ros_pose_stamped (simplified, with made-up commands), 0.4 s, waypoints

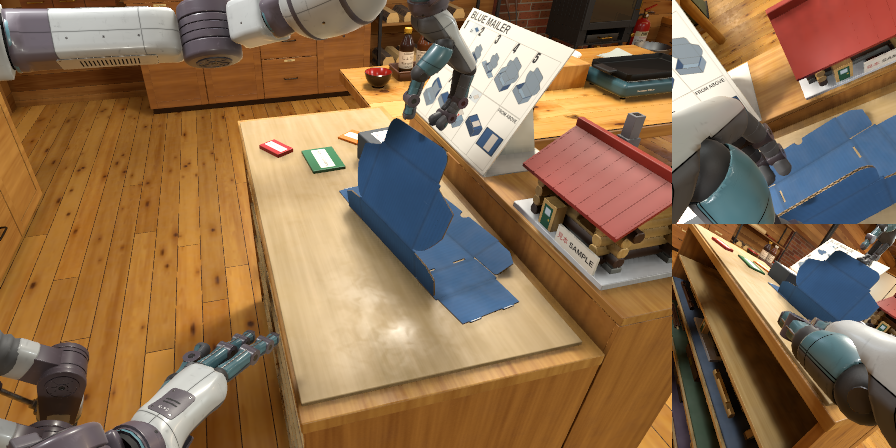R 478 -356 799, 21 23 -95, 66 69 31, 35, tips 72 128 92, 38 177 120, 6 190 126. L 904 -18 1060, -38 -7 -92, -91 -16 39, 50, tips 21 -23 153, 29 -93 155, 6 -93 155. Base. Camera 538 -760 1388, 21 79 -57, 96 -26 -1
right_pose: {position: {x: 0.4777, y: -0.3558, z: 0.7995}, orientation: {x: 0.366, y: 0.917, z: 0.146, w: 0.056}}
right_gripper: {position: 0.0353}
right_thumb: {thumb_x: 0.0722, thumb_y: 0.1279, thumb_z: 0.0916}
right_index: {index_x: 0.0376, index_y: 0.1775, index_z: 0.1196}
right_middle: {middle_x: 0.0061, middle_y: 0.1898, middle_z: 0.1259}
left_pose: {position: {x: 0.9036, y: -0.0177, z: 1.0597}, orientation: {x: 0.751, y: -0.630, z: -0.127, w: 0.152}}
left_gripper: {position: 0.0501}
left_thumb: {thumb_x: 0.0213, thumb_y: -0.0227, thumb_z: 0.1533}
left_index: {index_x: 0.0294, index_y: -0.0933, index_z: 0.1551}
left_middle: {middle_x: 0.0059, middle_y: -0.0931, middle_z: 0.1548}
base: {forward: 0.0000, left: 0.0000, turn_left: 0.000}

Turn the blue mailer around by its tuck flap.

right_pose: {position: {x: 0.4764, y: -0.3559, z: 0.8004}, orientation: {x: 0.366, y: 0.917, z: 0.146, w: 0.056}}
right_thumb: {thumb_x: 0.0723, thumb_y: 0.1278, thumb_z: 0.0917}
left_pose: {position: {x: 0.9014, y: -0.0185, z: 1.0550}, orientation: {x: 0.751, y: -0.631, z: -0.127, w: 0.152}}
left_gripper: {position: 0.0477}
left_thumb: {thumb_x: 0.0213, thumb_y: -0.0247, thumb_z: 0.1533}
left_index: {index_x: 0.0294, index_y: -0.0903, index_z: 0.1551}
left_middle: {middle_x: 0.0059, middle_y: -0.0911, middle_z: 0.1548}
base: {forward: -0.0001, left: -0.0001, turn_left: 0.000}
